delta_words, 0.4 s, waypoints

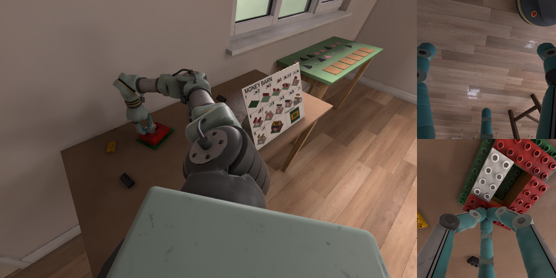R -305 573 583, 0 100 0, 87 0 -50, 0, tips 0 -8 147, 7 4 146, -7 4 146. L -155 317 -667, 0 100 0, 21 0 98, 142, tips 0 82 147, 71 -41 147, -71 -41 147. Base. Head -78 47. Camera 1403, 0 73 68, 100 0 0

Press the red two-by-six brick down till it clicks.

R left 2 down 24 tipaway 0 close 1t500503499i498499499m501499499 L down 1 near 2 B500500500
